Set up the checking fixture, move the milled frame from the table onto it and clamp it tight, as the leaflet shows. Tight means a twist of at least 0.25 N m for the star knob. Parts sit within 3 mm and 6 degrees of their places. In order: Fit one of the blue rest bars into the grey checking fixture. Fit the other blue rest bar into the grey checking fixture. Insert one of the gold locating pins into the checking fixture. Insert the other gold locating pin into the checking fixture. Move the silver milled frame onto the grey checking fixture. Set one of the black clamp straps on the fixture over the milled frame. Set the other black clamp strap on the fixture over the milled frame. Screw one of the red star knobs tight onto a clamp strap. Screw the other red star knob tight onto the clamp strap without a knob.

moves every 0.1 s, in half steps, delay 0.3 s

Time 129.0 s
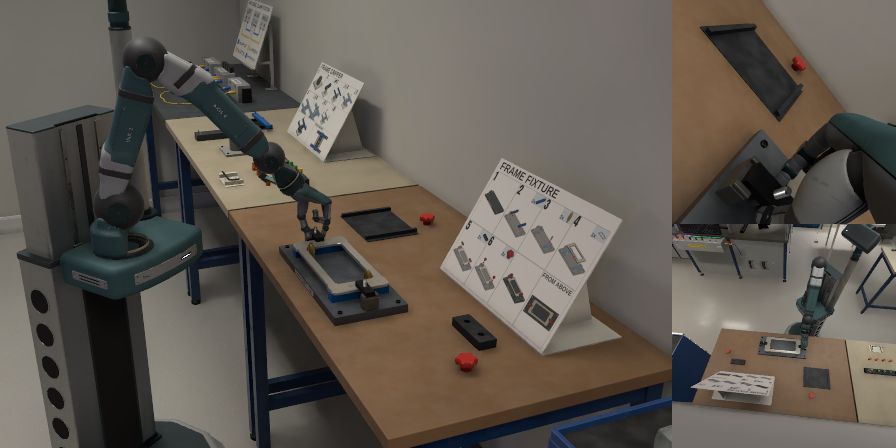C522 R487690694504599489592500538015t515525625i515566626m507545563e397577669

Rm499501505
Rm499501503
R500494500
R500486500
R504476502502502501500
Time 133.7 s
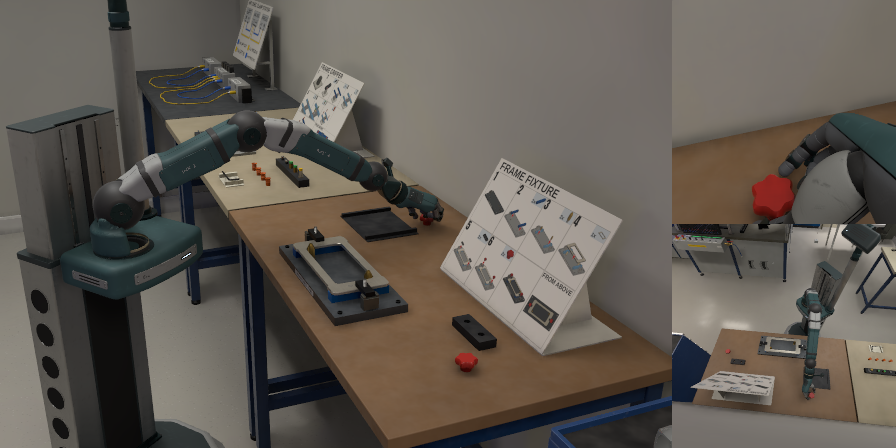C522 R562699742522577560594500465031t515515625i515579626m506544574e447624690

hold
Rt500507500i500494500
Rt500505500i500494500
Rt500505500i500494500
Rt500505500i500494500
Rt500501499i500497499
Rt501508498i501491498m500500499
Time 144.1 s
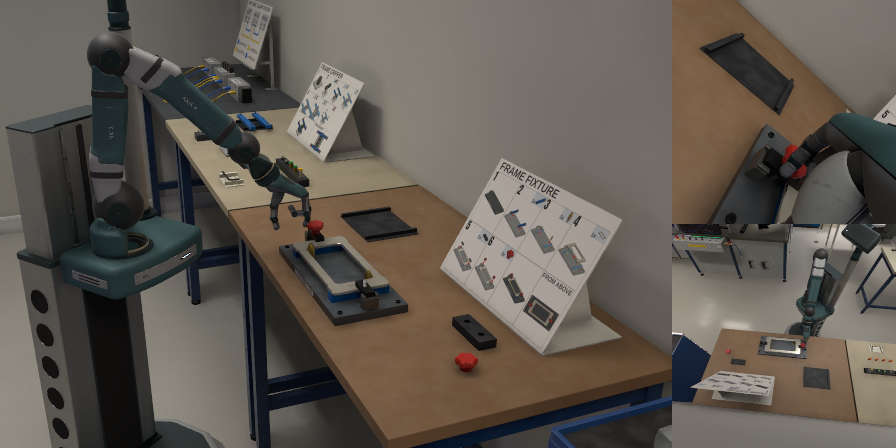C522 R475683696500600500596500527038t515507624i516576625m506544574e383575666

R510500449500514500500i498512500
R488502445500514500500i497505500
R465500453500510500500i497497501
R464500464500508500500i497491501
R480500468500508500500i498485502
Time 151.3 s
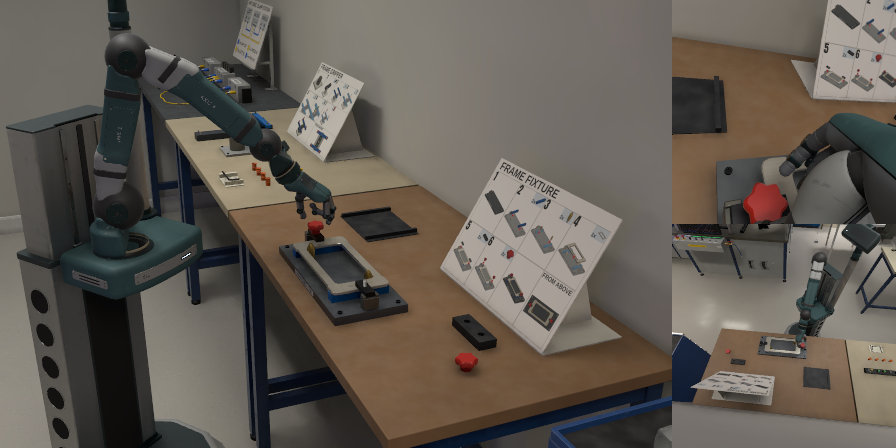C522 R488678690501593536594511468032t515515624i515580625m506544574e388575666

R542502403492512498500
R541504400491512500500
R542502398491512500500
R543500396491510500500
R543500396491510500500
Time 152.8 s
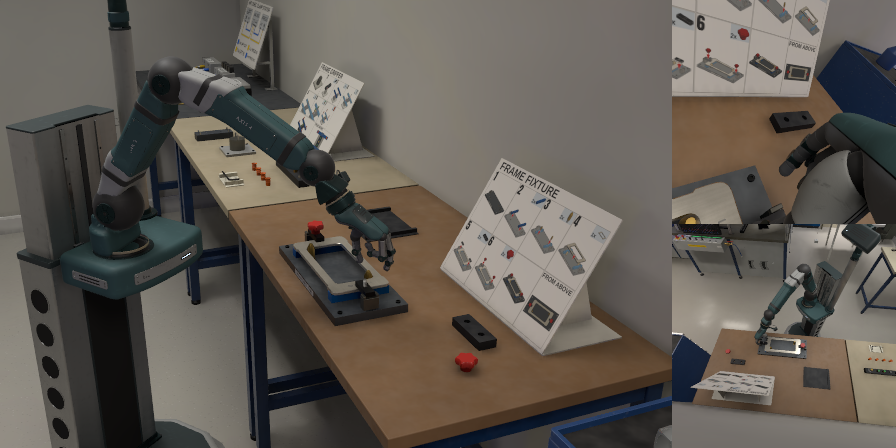C522 R523677614506599515584503445032t515514624i515580625m506544574e418588647

R539520405493502501500
R536528406493500501500
R532534413493500501500
R529536425494500499500
R522530442496500500500
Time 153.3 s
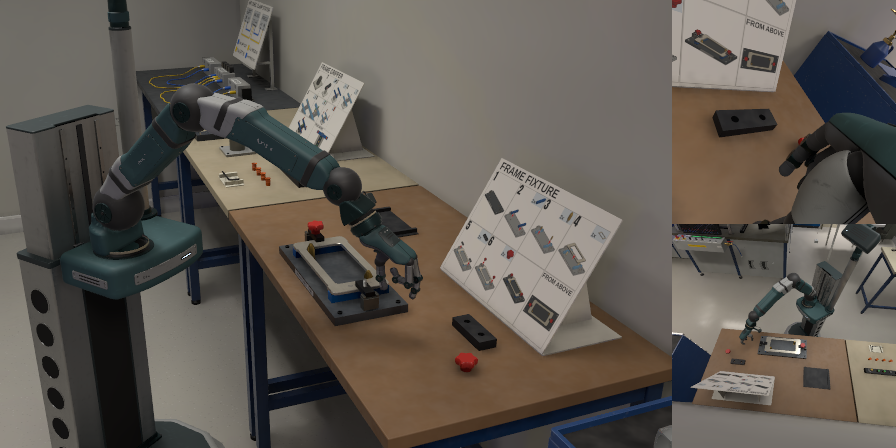C522 R533682587503600508583502444032t515514624i515580625m506544574e431602635

R514520462496500500500
R508510479
R502502492
hold
hold
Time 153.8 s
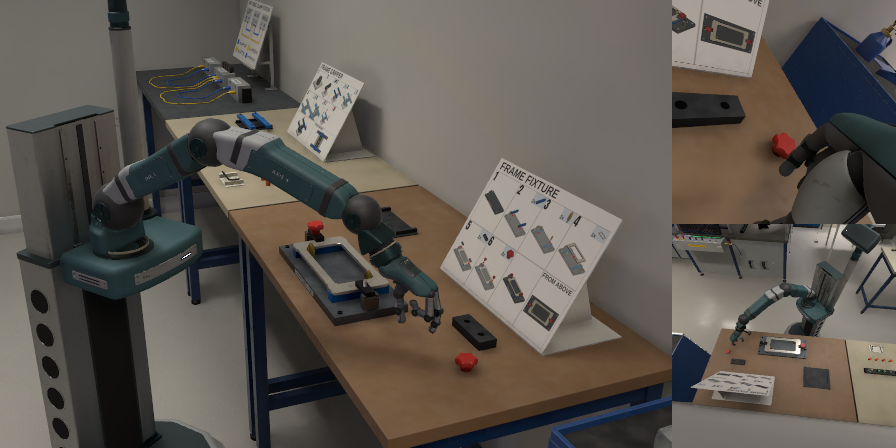C522 R539688574503600505583500444032t515514624i515580625m506544574e437614628

hold
B504500500
B516500500
B532500503
B544501511
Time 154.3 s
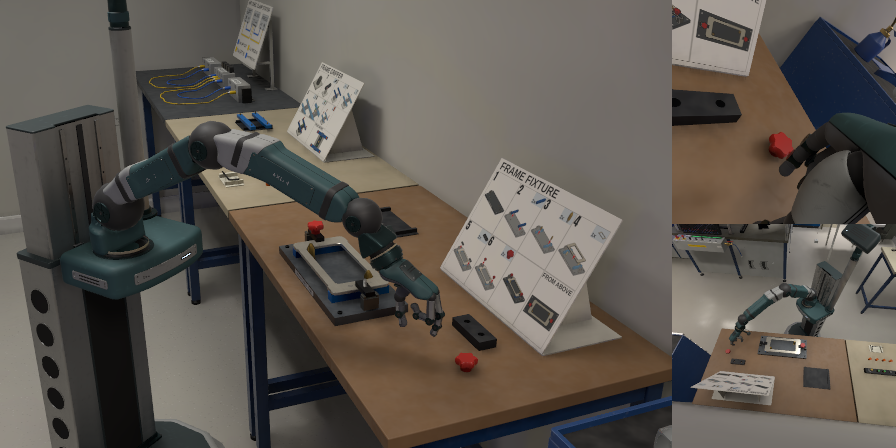C522 R538688573503600504582500443032t515514624i515580625m506544574e437614627

B546502513
B540502512
B528502509
hold
hold
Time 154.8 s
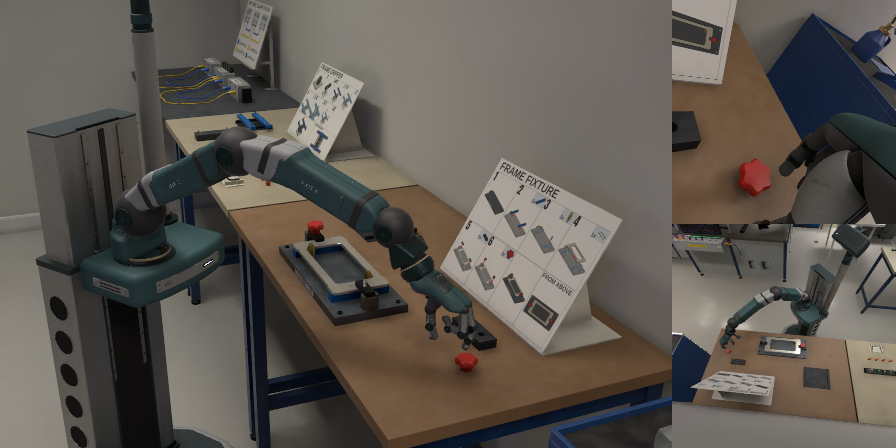C522 R556688560503600504582500443032t515514624i515580625m506544574e454614615

hold
hold
hold
hold
hold
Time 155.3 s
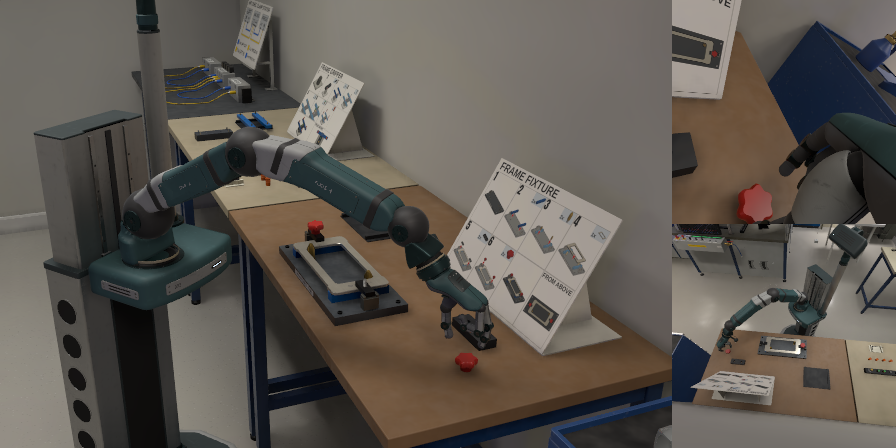C522 R559688561503600505583500444032t515514624i515580625m506544574e457614615

hold
hold
R500500500 B500500500
R501506498
R503516499
R504526497
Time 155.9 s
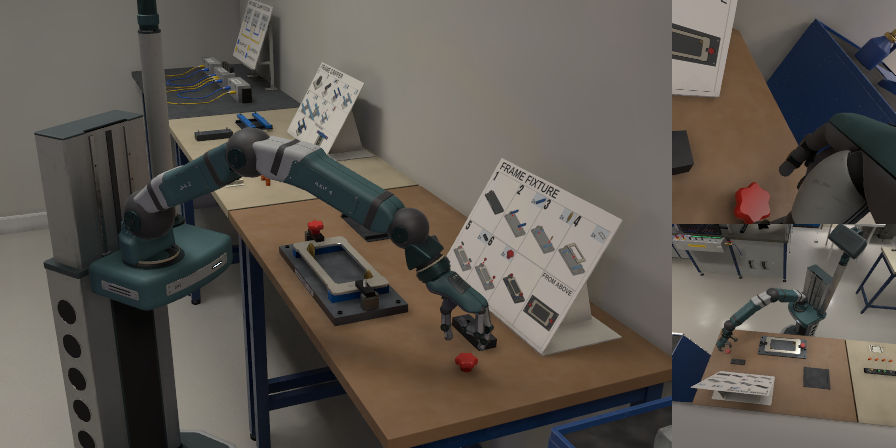C522 R559688561503600504583500444032t515514624i515580625m506544574e457614614

R505534498
R503534499
R500530500
R500518500
R500510500
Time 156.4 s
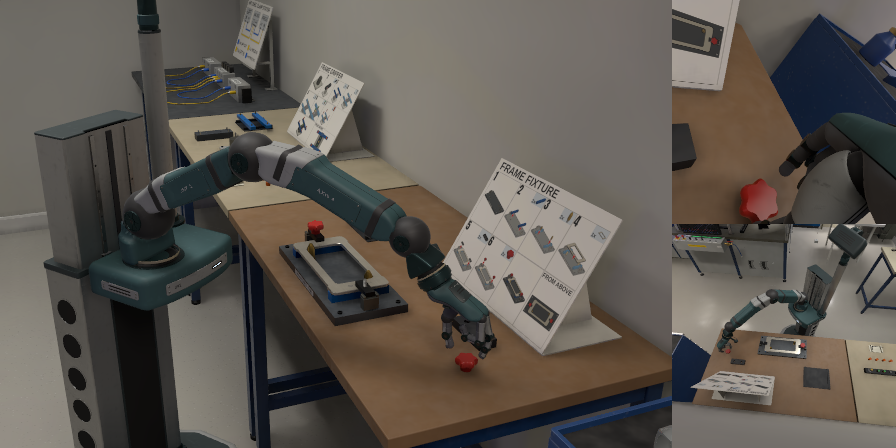C522 R560695560503600505583500444032t515514624i515580625m506544574e459617613

R500506500
R500502500
hold
hold
Rt500505500i500495500
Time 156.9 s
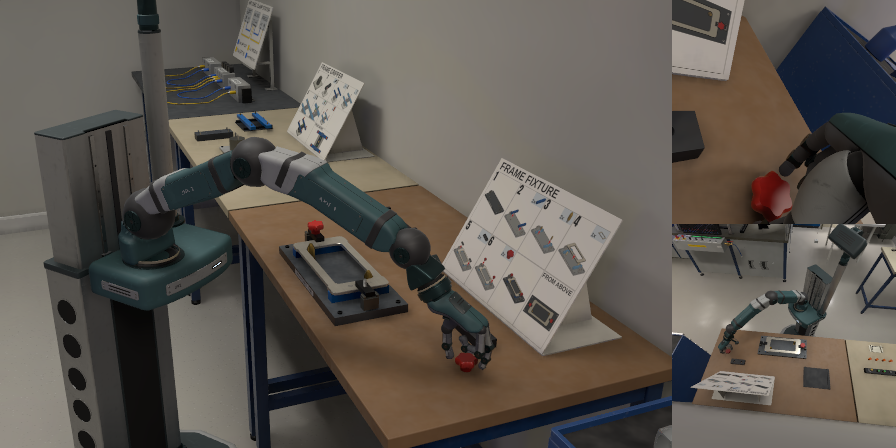C522 R560698560503600505583500444032t515514624i515580625m506544574e460618613

hold
Ri500495500
Rt500504500i500495500
Rt500504500i500495500
Rt500504500i500495500
Rt500504500i500495500
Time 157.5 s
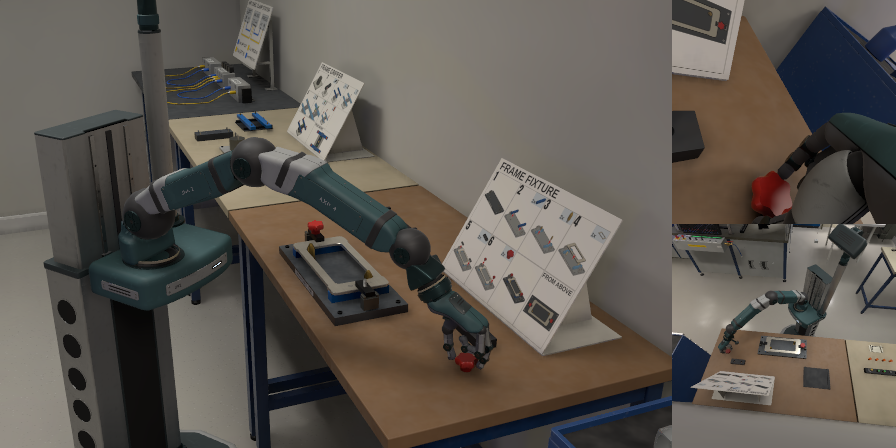C522 R560698560503600504583500444024t515519624i515574625m506544574e460618613

Rt500504500i500495500
Rt500503499i500496499
Rt500510498i501490498m500500498
Rt501517496i502484495m500500497
Rt502518495i503482495m500500497
R500496500t502519495i503481494m500500497
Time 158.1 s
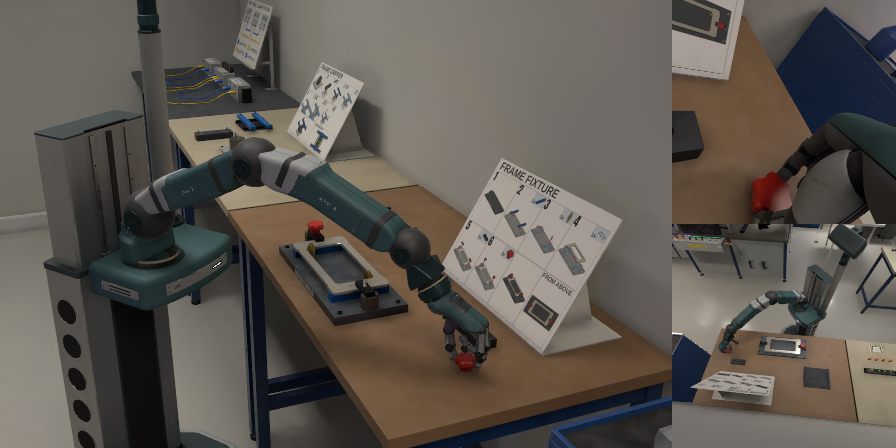C522 R560698560503600504583500444018t515523624i515569625m506544573e460618613

R500490500i502482495m500500497
R498482504m500500497
R494472508m500500497
R483466521500498500500
R471462535500496500500m500500497
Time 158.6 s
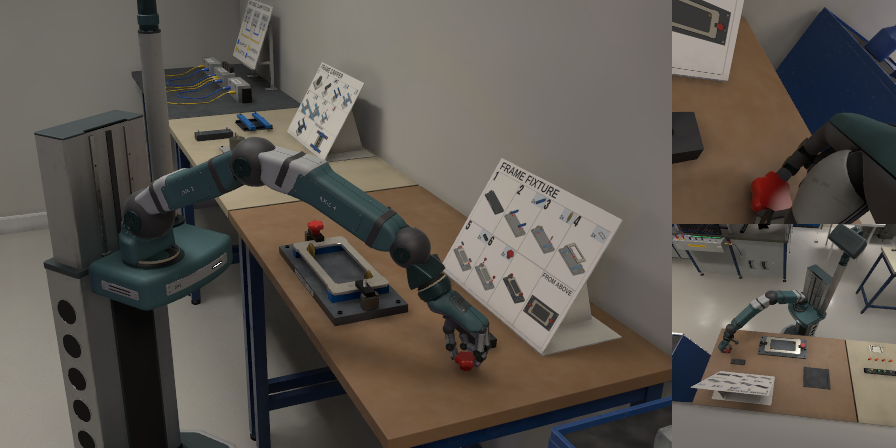C522 R560696560503600505583500444017t515524624i515568625m506544568e459617613

R460464554500496500500
R448470568500494500500m500500497
R441474578500494500500
R439474581502492501500
R437474580501492503500
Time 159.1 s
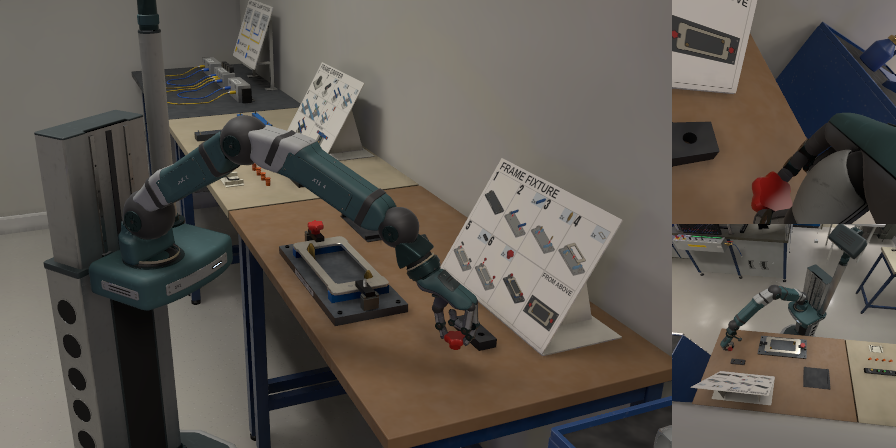C522 R551688572504600504585499447017t515524624i515568625m507544564e451602621

R439476581501492503500
R438476583502492501500
R438476583502490501500
R440474584501490503500
R440476584501488503500
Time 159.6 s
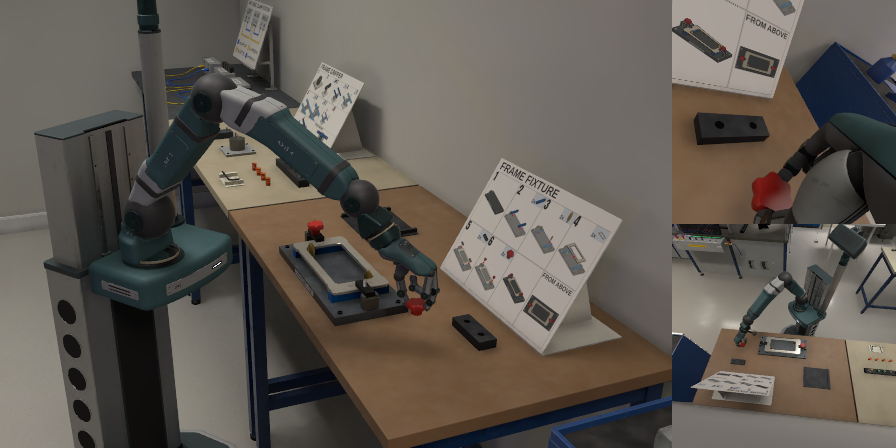C522 R535681591503600504588499452017t515524624i515568625m507544563e434586633

R443478577501490503500
R452480570502490501500
R463484555502492501500
R475490537501494503500
R487494521
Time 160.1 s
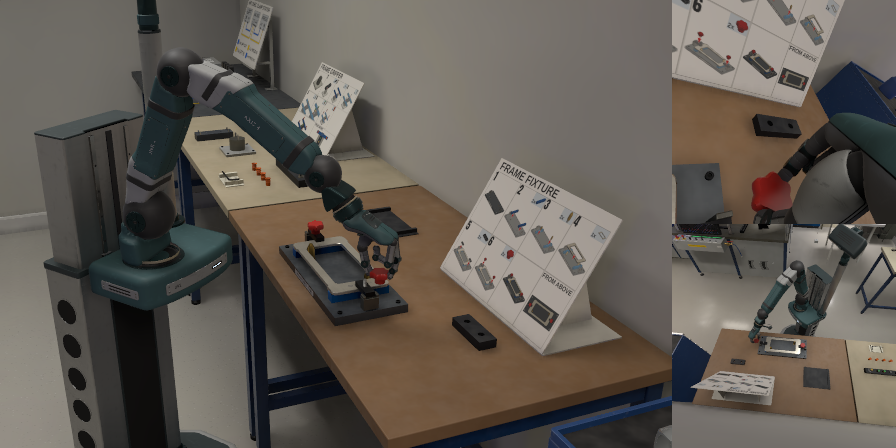C522 R518675614503600504592499461017t515524624i515568625m507544563e416577643

R497498510
hold
hold
hold
R500500500500500500500
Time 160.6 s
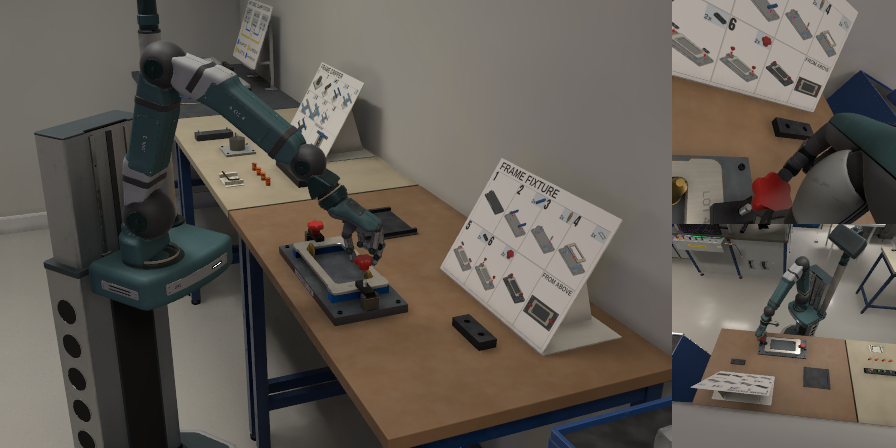C522 R514673619502600505593500464017t515524624i515568625m507544563e412576645

hold
R500504500
R500510500501500498500
R502520501
R502526501499500497500
R500528500t500518495m500501499
R500524500
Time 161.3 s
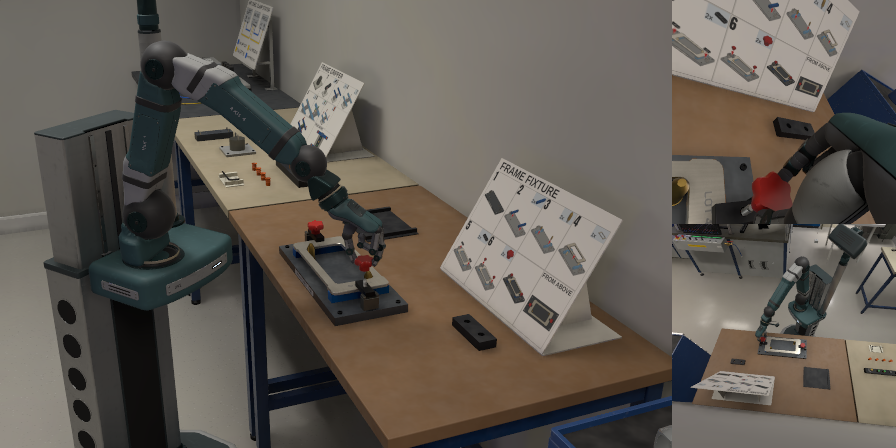C522 R514676619502600505593499464017t515524624i515568625m507544563e413576645

R500520500
R500516500
R500510500
R500506500
R500504500
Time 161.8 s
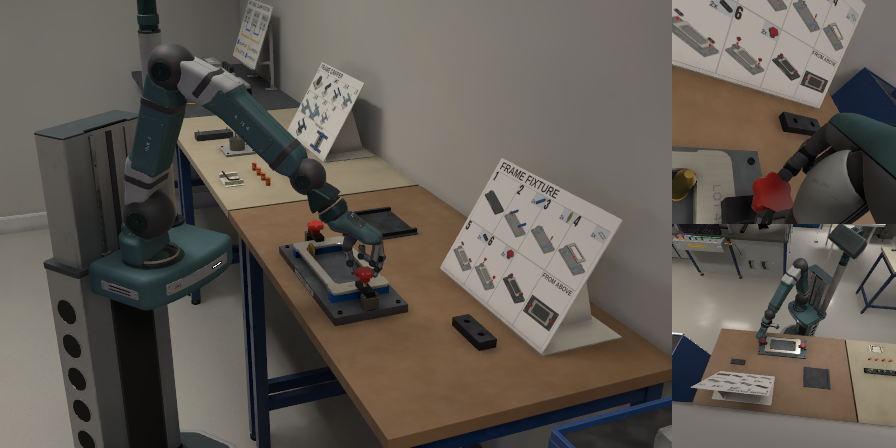C522 R515682619503600505593499464017t514524624i515568625m506545562e417577644

R500502500
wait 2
R494500504499500502500t501509498i501490498
R488500505500498504500t500501500i500499500
R486500506498496504500t500497500i500501500
R484500505496496503500t500494500i501501499
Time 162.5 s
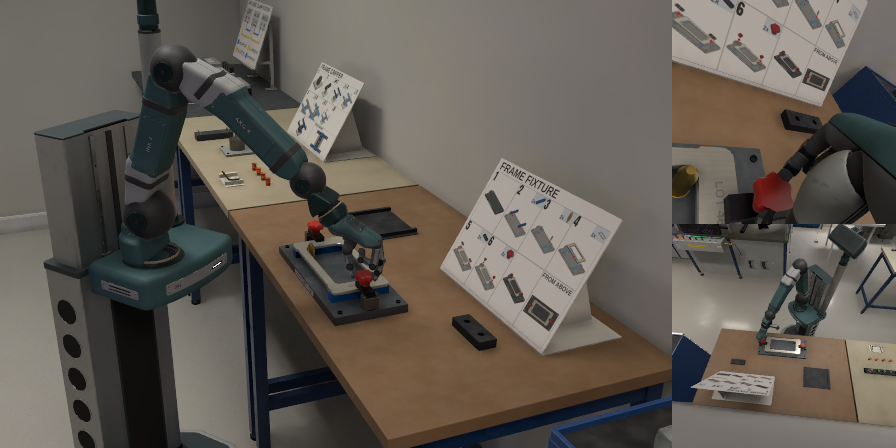C522 R514682619503600505593499464017t514525624i514569626m506545562e417577644

R480502499t500488500i501506499m500499503
R475502492496498503500t501484501i502511499m500499506
R462502486496500503500i501510499
R453502487m500500506
R450500502497500501500t501497500m500500506
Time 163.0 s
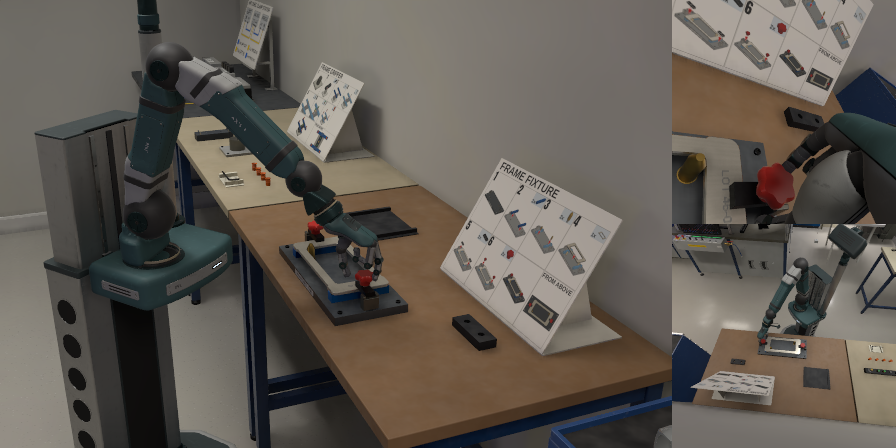C522 R509682619501600502594500467039t514512624i515588625m506544566e414577645

R455500518497496501500i500496501m500500505
R474500534499490502500i501492502m500500503
R497500546499488502500i503491502
R527502545499486502500i505494501
R546502534499488502500i504498500m500500501
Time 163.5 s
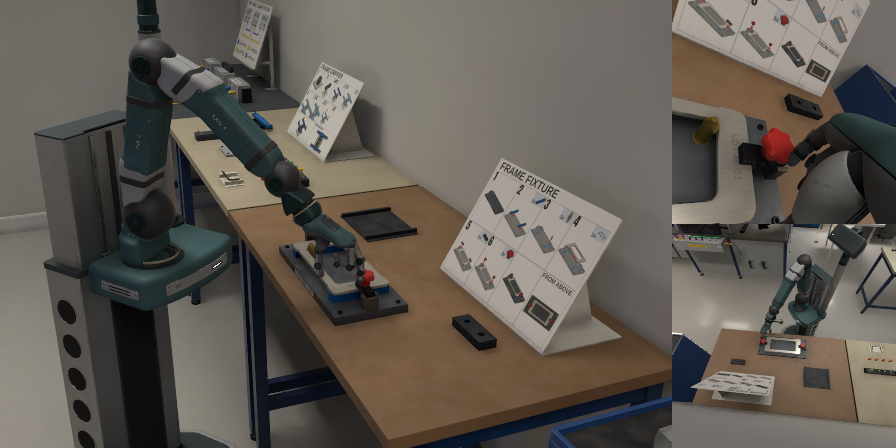C522 R499682620501600500595499469045t515507625i512591625m506544573e405575647

R552502513i502503500
R546502489500500500500i501507500
R527500469500506500500i500509500
R505500455500510500500i499510500
R478500455501512498500
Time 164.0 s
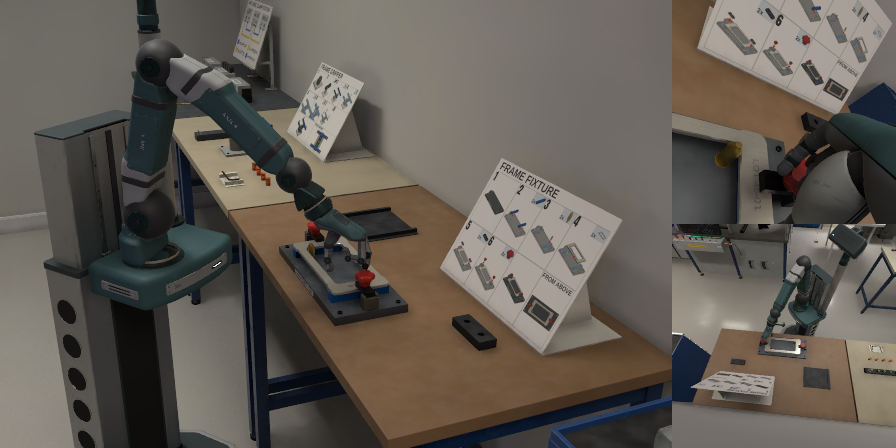C522 R509683625500600500597500475040t515507625i519582626m506544574e412576646

R459500466501512498500i497499500
R450500488i497493500
R455500513499500502500i497488501
R474500534499494502500i499485501
R497500546500488500500i501487501
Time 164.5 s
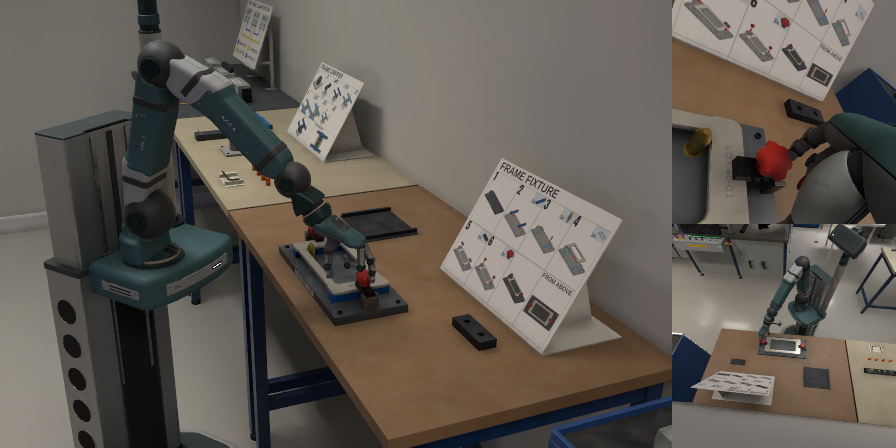C522 R503683618501600500595500467049t515507625i515599624m506544574e408576646

R524502541500488500500i502493501
R543502531500490500500
R548502511i502501501
R546502489500500500500i501506500
R527500469500506500500i500511500
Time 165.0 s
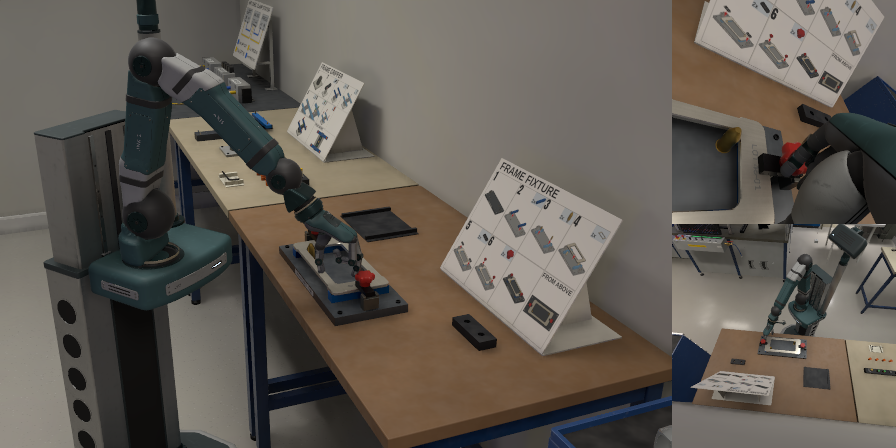C522 R503683626500600500597500475038t515507625i515577625m506544574e408575647

R505500454500510500500i498514500
R479502449500512500500i497515500
R456502458502512501500i496504499
R447500485i497496500
R454500511i497491501
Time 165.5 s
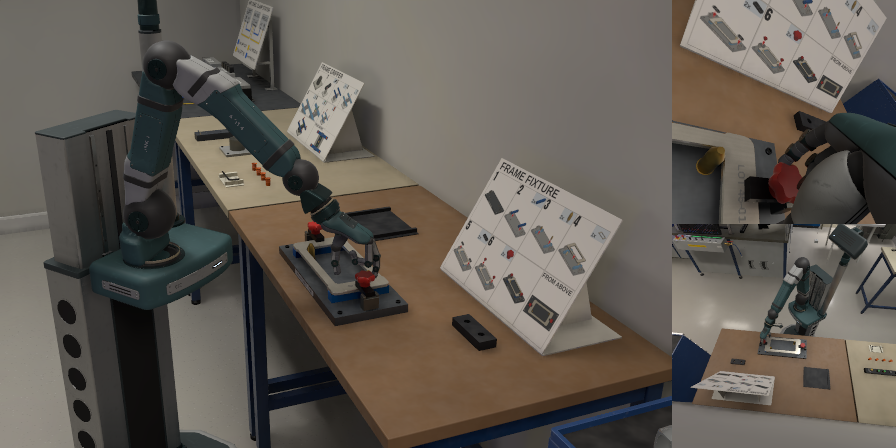C522 R508683620500600500596500471047t515507625i518594625m506544574e412576645

R473500531500494500500i499487501
R494500544500488500500i502488501
R522502545499486502500i503493501
R545502536499488502500
R550502512i502502500
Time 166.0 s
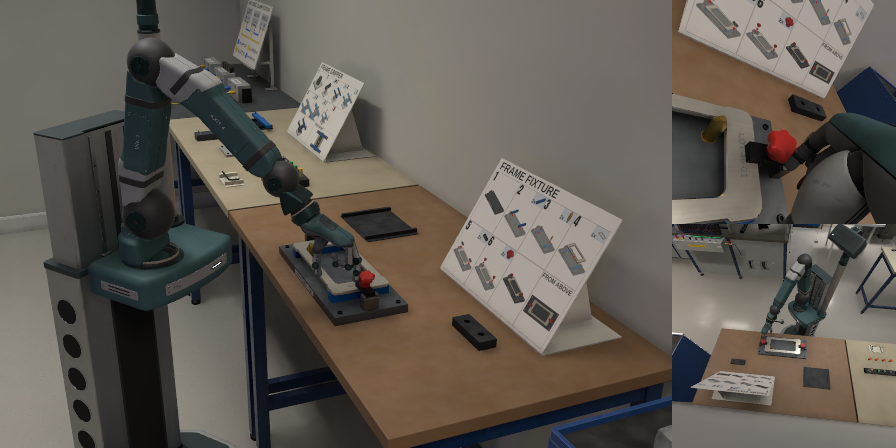C522 R500683624500600500596500472041t515507625i513583625m506544574e405575648

R544502488500500500500i501507500
R527502469500506500500i500510500
R505502454501512498500i498512500
R480502452501514498500i496510500
R457500461500512500500i496501500
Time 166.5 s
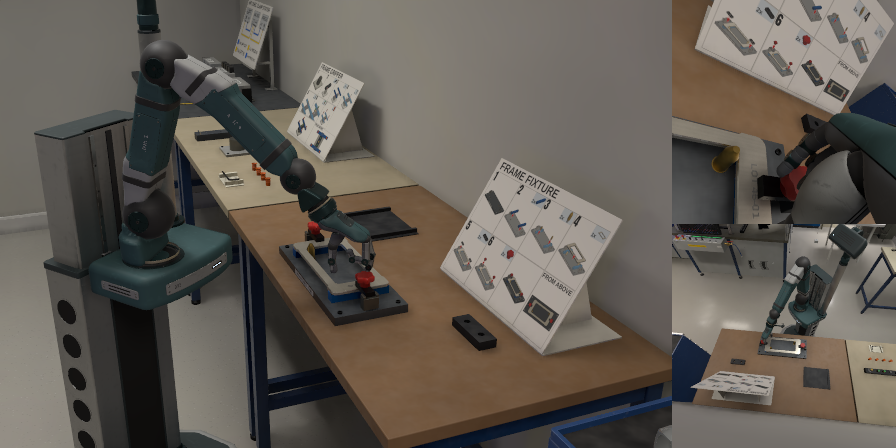C522 R509683625500600499597500475040t515507625i519581626m506544574e413576646

R449500486i497495500
R454500511499500502500i499491501
R473500531499494502500i501489501
R495500545500490500500i503489501
R523502543500488500500i503494500
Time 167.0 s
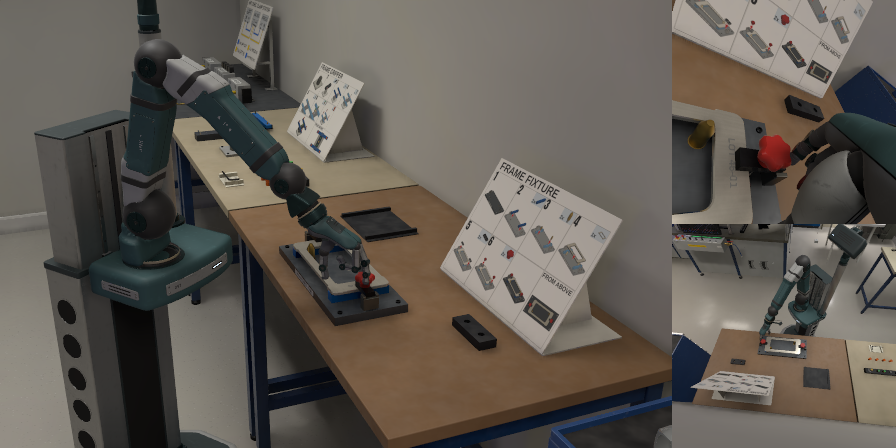C522 R500683620500600500595500469046t515507625i512592625m506544574e407575647

R542502532499490502500i503498500
R548502511
R546502489500500500500i501507501
R529500470500506500500i500510501
R505500455500510500500i498512500
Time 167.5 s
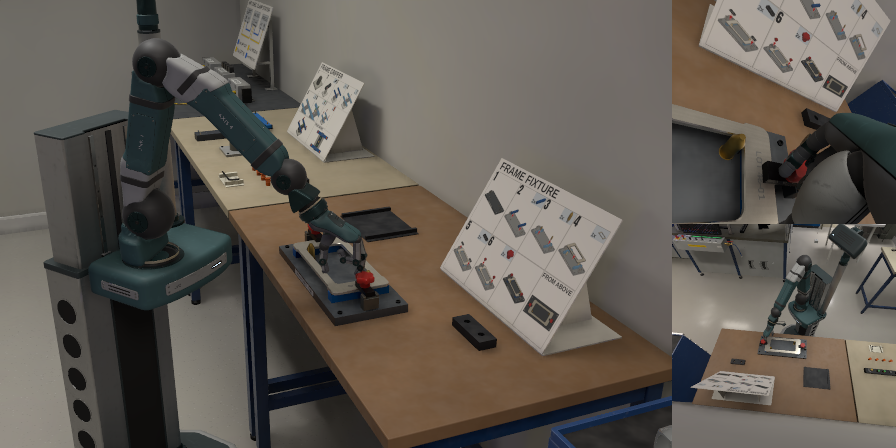C522 R506683627500600500597500476038t515507625i516577625m506544574e410576647

R479502453500512500500i497508499
R461502458500512500500i496500499
R472500461500512500500i498494500
R501498467500508500500i498491501
R533500488500500500500i499491501
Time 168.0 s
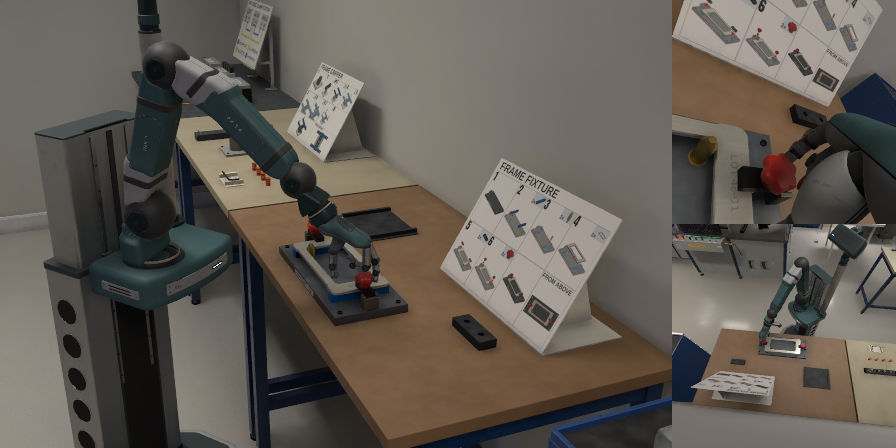C522 R505684617500600500595500468048t515507625i516596624m506544574e412576645

R553500511500494500500i500497501
R538500513500494500500
R513500505
hold
hold
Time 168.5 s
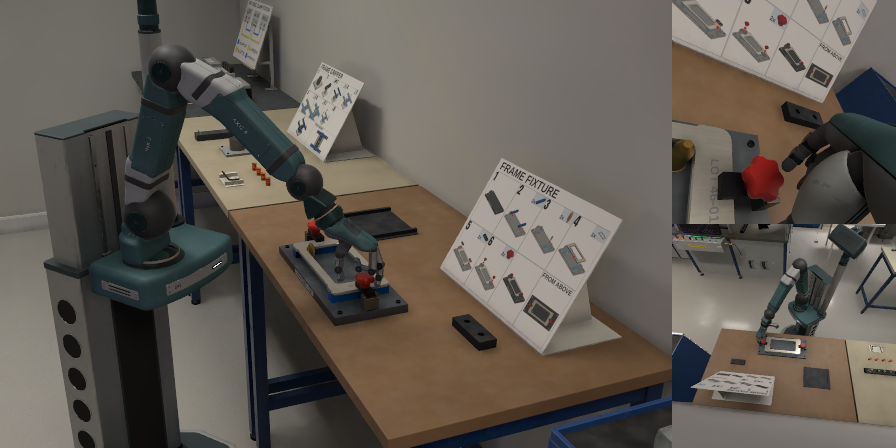C522 R513684616500600500595500469043t515507625i515587626m506544574e418578643

hold
hold
R504500509494486504500t500504500i500497500
R509500518487474509500
R508500520486470511500i500497500
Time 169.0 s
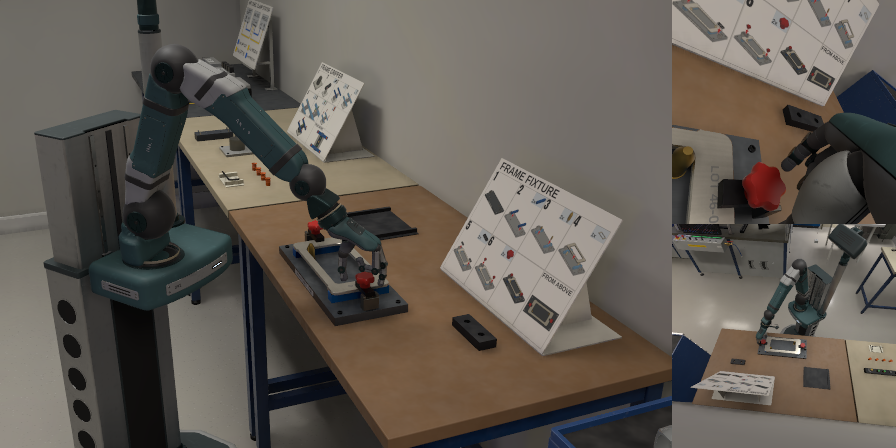C522 R513684617500600499596500470043t515507625i515587626m506544574e418578643

R505500516486472511500t500503500i500496500
R504500511485472508500t500503500
R501500507485472508500t500503500i500496500
R501500503487474509500t500503500i500495500
R501500498487476509500t500503500i500495500
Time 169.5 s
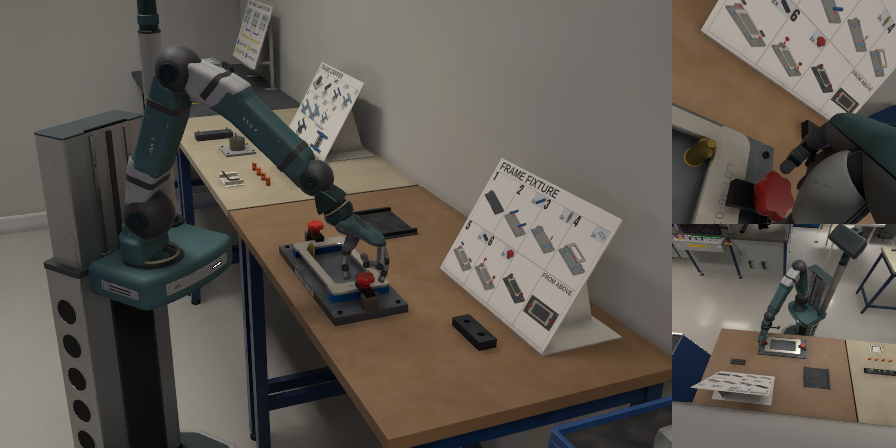C522 R515684620493599486600506494036t515512625i515581626m506544574e420578644

R502500496493486505500t500504500i500495500
Rt500504500i500494500
R500500500500500500500t500504500i500494500
Rt500504500i500493500
Rt500504500i500493500
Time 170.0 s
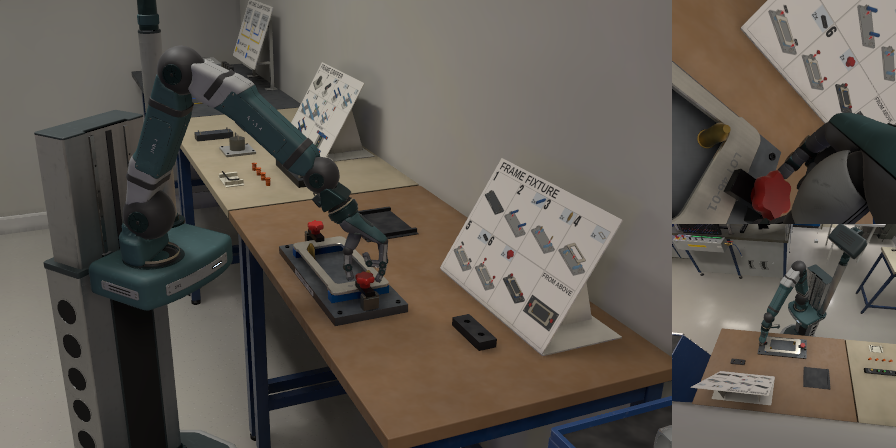C522 R515684619491597476599512510026t515517625i515573626m506544574e421579644

Rt500505500i500498500
Rt500505500i500499499
Rt500505500
Rt500505499i501489498m500500499
Rt501516496i503477494m500500497
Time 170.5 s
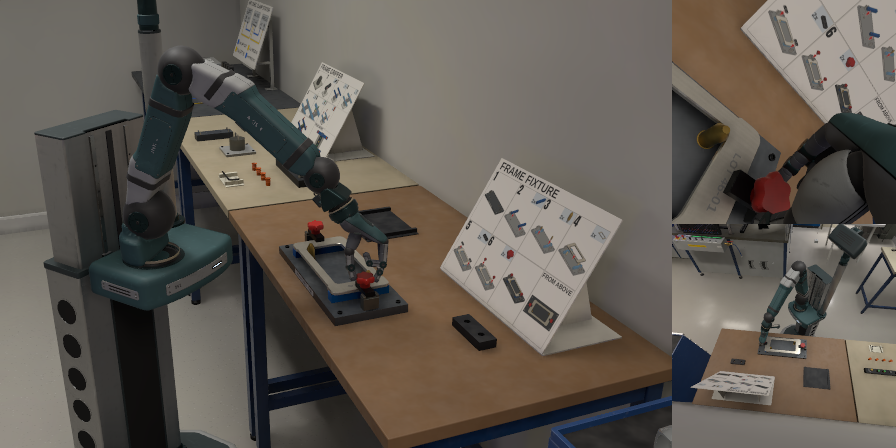C522 R515684619491597476599512510019t515523625i515571626m507544575e421579644

R501500498506508501500t502527491i505467489
R499498497513520502500t502530489i505466486m500500497
R498498495518532500500t503530489i506468487m500500497
R497498492523542498500m500500497
R497498492526546497500m500500497
R496498489524546496500t504528490m500500497
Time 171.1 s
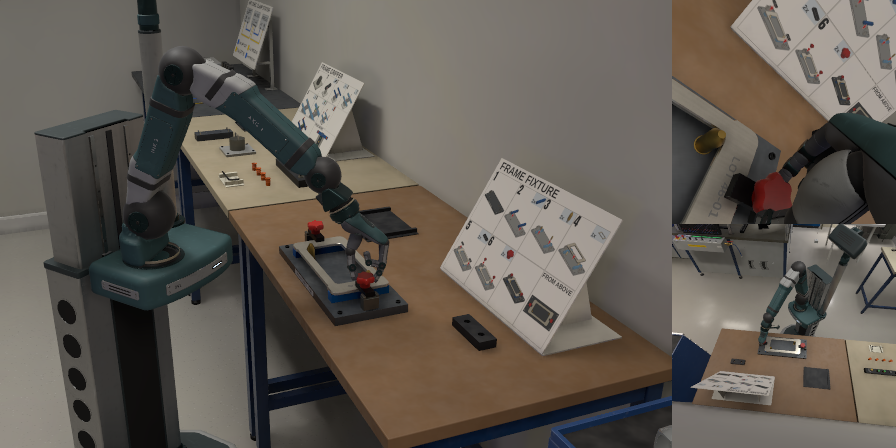C522 R515684620488598485599512497016t514524624i516568626m507544570e422579643

R496498491523546494500
R494500490524548492500t505530489i506466486m500500497
R492500489523548489500
R492500489524548488500t509531489m500500497
R491500491523546485500
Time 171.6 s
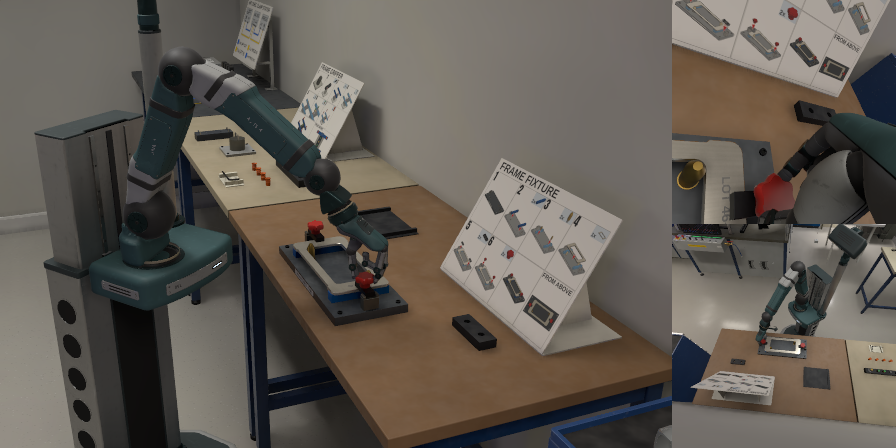C522 R515684619495599515589511456015t510525624i516567626m507544566e421579643

R490500493522546482500t513531490m500501498
R490502493522544478500
R488502492522542475500t516530490
R489504495521540472500
R489504495521538468500t517530489i503467486
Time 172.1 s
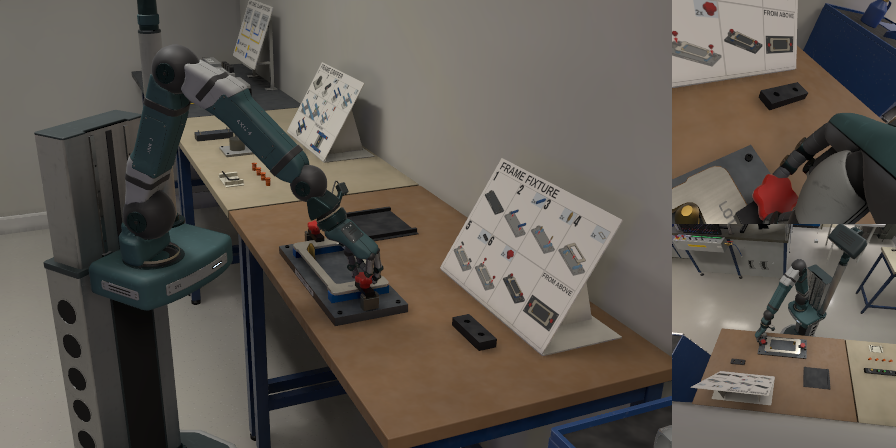C522 R514684619521592532566510426013t507527623i518566626m507545563e417578643

R489506495521536463500
R489508495519532462500
R489508495514524467500t519529490i505466486
R492506494511516474500
R493506492505510485500
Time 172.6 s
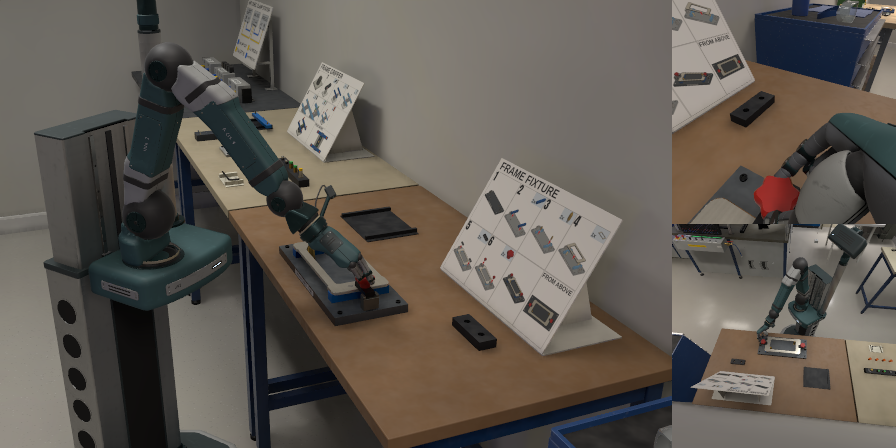C522 R514684619555576536546509412014t508528623i516568626m507545563e415577644

R495504493503506495500
Rt520528490
hold
Rt515521494i504471491
Rt505507499i500490498
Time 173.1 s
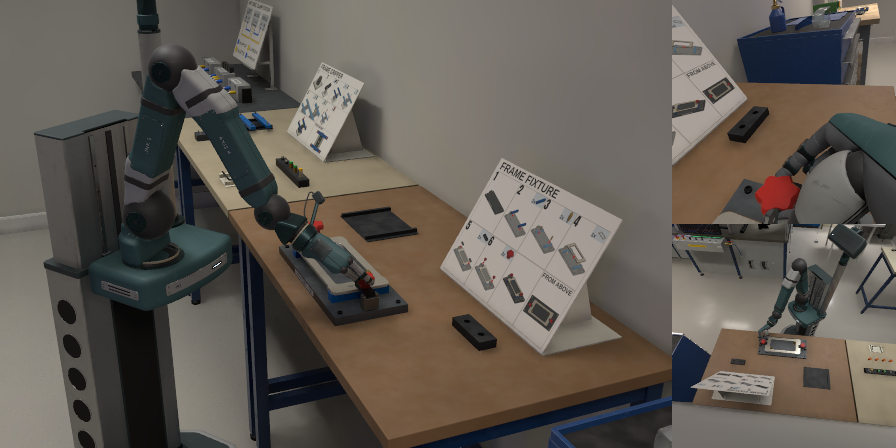C522 R514684620566567536541508409014t509529623i515571627m507545563e417577643

Rt500499500i500501500
Rt499497500i499502499
Rt501494500i500503499
Rt504484501i499510498m500499505
Rt507483501m500499506
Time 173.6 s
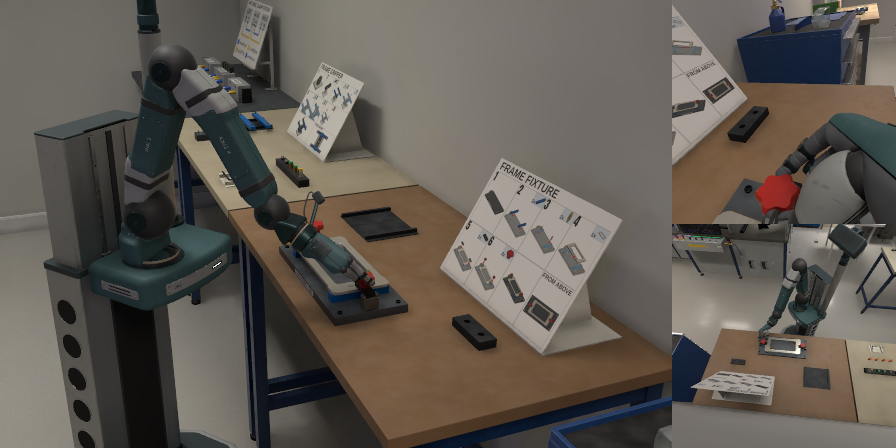C522 R514684620566567535541508409017t508527623i516574627m507545563e417577643

Rt506491501i500504499m500500506
R500498496t503499501i500498500m499500506
R501494498m499500505
R502486501m500499504
R500472500496498498500i500499500
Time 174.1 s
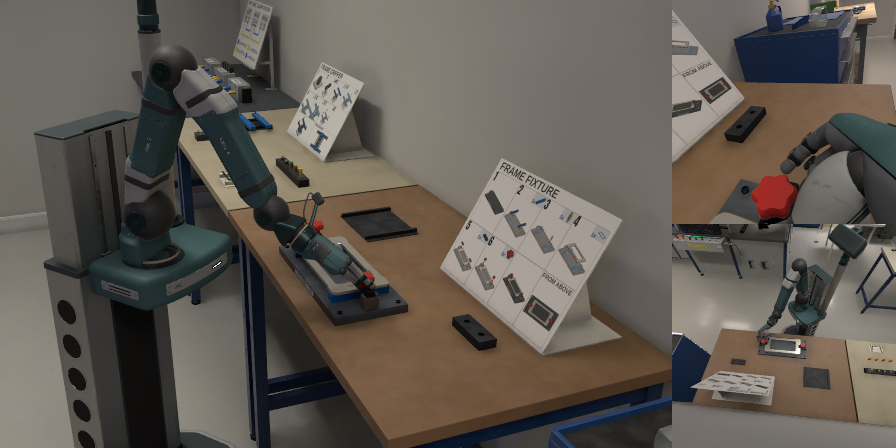C522 R513684619566567535540508409036t514512624i515582625m507544570e417577643

R500456500492494498500t501501500
R499440502481488497500m500500501
R501426503470482496500
R501414503460478495500
R500410504454476495500
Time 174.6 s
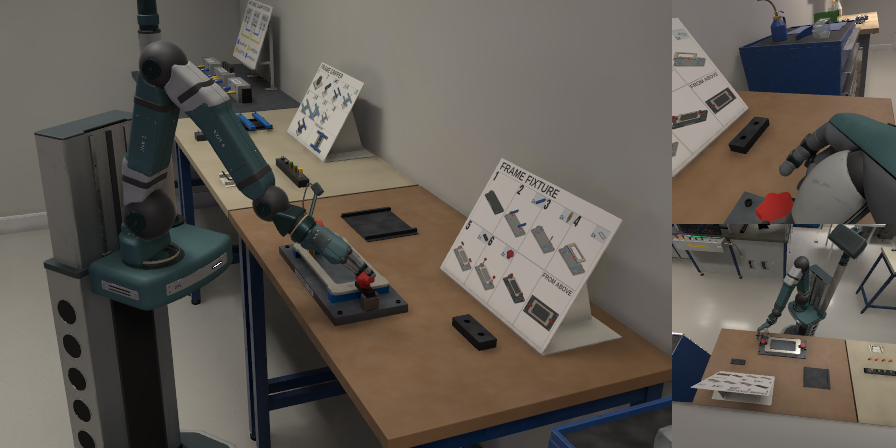C522 R514675619566568533544501410032t515514624i515580625m506543574e409576646

R500418504454476495500
R500432504460482495500
R503452504470488496500
R501470503481492497500
R501486503
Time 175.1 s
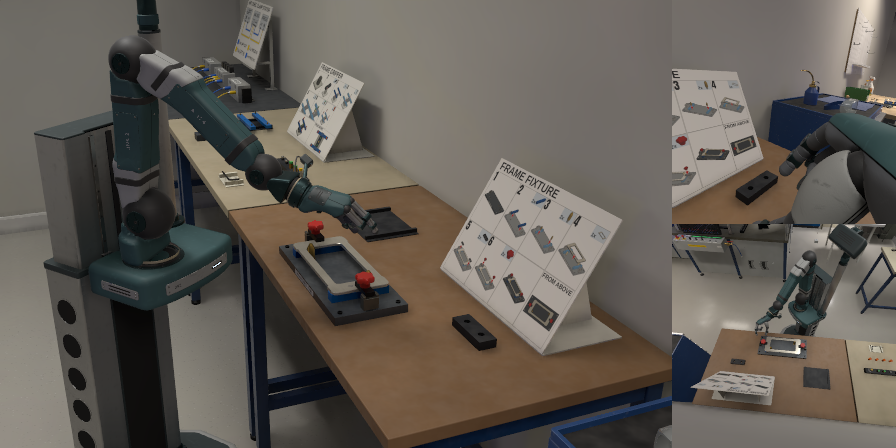C522 R513653619563575517560466428032t515514624i515580625m506543574e393574651

hold
hold
hold
R500500500
hold
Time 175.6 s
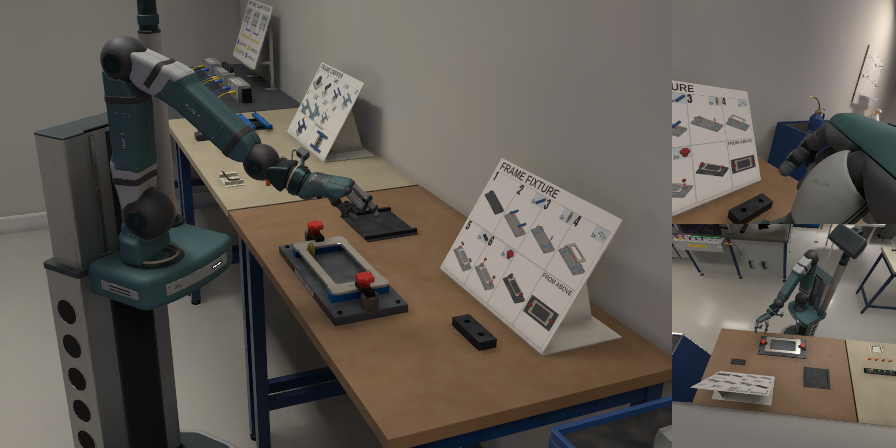C522 R514649619564576513562459433032t515514624i515580625m506543574e390575652

hold
hold
hold
hold
hold
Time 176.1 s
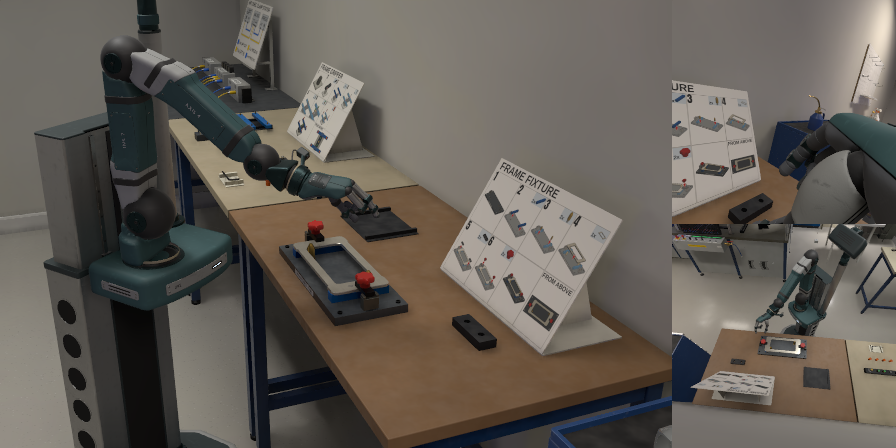C522 R514649619564576513562459433032t515514624i515580625m506543574e390575652

done
